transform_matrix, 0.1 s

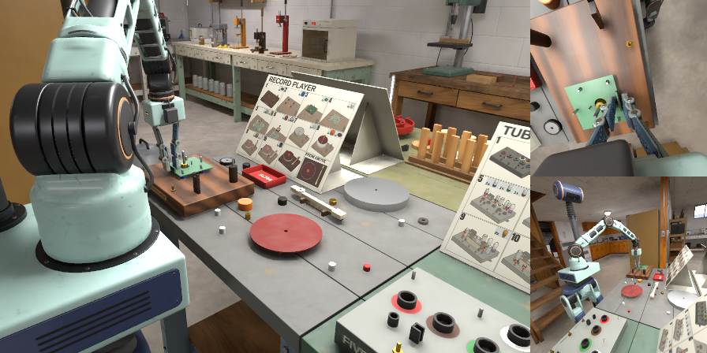R 353 509 76, 3 -1 -100, -100 -3 -3, 17. Base. Camera -65 -474 487, 56 73 -40, 79 -61 0
matrix: 0.026 -0.999 0.031 0.353 -1.000 -0.027 -0.008 0.509 0.008 -0.030 -1.000 0.076; gripper: 0.017
base: 0.000 0.000 0.000

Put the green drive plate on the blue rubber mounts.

matrix: 0.031 -0.999 0.031 0.353 -0.999 -0.031 -0.007 0.497 0.008 -0.030 -1.000 0.102
